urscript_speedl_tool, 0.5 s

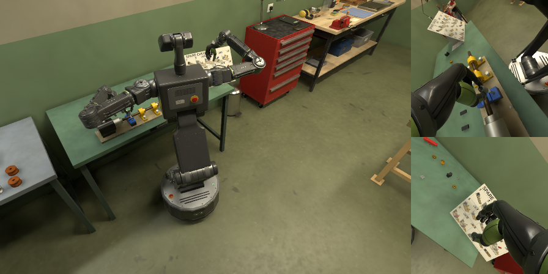R 41 822 1639, -1 100 0, -75 -1 66, 34, tips 15 22 124, 21 71 125, 4 71 125, -12 72 122, -28 74 109. L -516 1001 1243, 0 100 0, -78 0 -63, 6, tips 16 -31 124, 16 -59 125, 7 -44 65, -10 -43 57, -22 -41 52. Base. Camera 1980, 0 71 71, 100 0 0

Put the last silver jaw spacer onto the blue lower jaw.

speedl(in_tool([0.000, 0.000, 0.000, 0.00, 0.00, 0.00]), a=5) # right
rq_move(164) # right
set_thumb([0.000, 0.000, 0.000]) # right
set_index([0.000, 0.000, 0.000]) # right
set_middle([0.000, 0.000, 0.000]) # right
set_ring([0.000, 0.000, 0.000]) # right
set_little([0.000, 0.000, 0.000]) # right
speedl(in_tool([-0.001, -0.004, 0.022, 0.00, 0.00, 0.00]), a=5) # left
rq_move(255) # left
set_thumb([0.000, 0.000, 0.000]) # left
set_index([0.000, 0.000, 0.000]) # left
set_middle([0.000, 0.000, 0.000]) # left
set_ring([0.000, 0.000, 0.000]) # left
set_little([0.000, 0.000, 0.000]) # left
set_base([0.000, 0.000, 0.000])
